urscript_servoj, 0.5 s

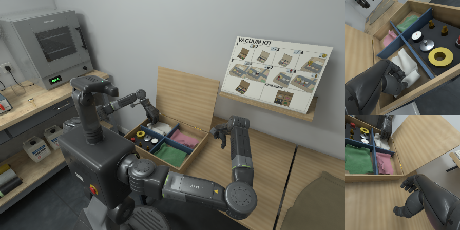R joints 87 74 -70 101 105 -69 -25, 470 -332 188, 0 0 -100, 64 77 0, 58, tips 15 10 125, 21 83 125, 4 83 125, -12 83 122, -28 86 110. L joints 64 39 -53 81 90 -85 -57, 519 195 48, 0 11 -99, 0 99 11, 0, tips 15 -39 124, 21 -55 125, 4 -52 127, -13 -48 122, -28 -49 110. Torso joints 247. Base. Camera -216 -576 903, 63 49 -60, 58 -81 -6
servoj([1.5219, 1.2985, -1.2228, 1.7664, 1.8357, -1.2022, -0.4320]) # right
rq_move(100) # right
set_thumb([0.015, 0.010, 0.125]) # right
set_index([0.021, 0.083, 0.125]) # right
set_middle([0.004, 0.083, 0.125]) # right
set_ring([-0.012, 0.083, 0.122]) # right
set_little([-0.028, 0.086, 0.110]) # right
servoj([1.1257, 0.6795, -0.9203, 1.4070, 1.5646, -1.4866, -0.9955]) # left
rq_move(255) # left
set_thumb([0.015, -0.039, 0.124]) # left
set_index([0.021, -0.055, 0.125]) # left
set_middle([0.004, -0.052, 0.127]) # left
set_ring([-0.013, -0.048, 0.122]) # left
set_little([-0.028, -0.049, 0.110]) # left
set_torso([0.247])
set_base([0.000, 0.000, 0.0000])

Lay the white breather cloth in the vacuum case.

set_middle([0.004, 0.084, 0.125]) # right
set_ring([-0.012, 0.084, 0.122]) # right
set_little([-0.028, 0.085, 0.109]) # right
servoj([1.1210, 0.6706, -0.9293, 1.4045, 1.5497, -1.4806, -0.9948]) # left
set_thumb([0.018, -0.064, 0.113]) # left
set_index([0.020, -0.043, 0.120]) # left
set_middle([0.005, -0.042, 0.122]) # left
set_little([-0.028, -0.051, 0.110]) # left
set_base([0.000, 0.000, -0.0002])
